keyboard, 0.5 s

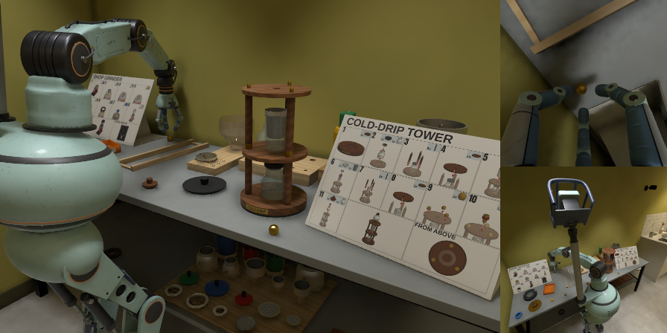R -353 408 1643, 0 100 0, -100 0 5, 41, tips 0 -29 147, 25 14 147, -24 14 147. Base. Camera 473, 0 34 94, 100 0 0

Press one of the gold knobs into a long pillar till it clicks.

> d1 f12 w1
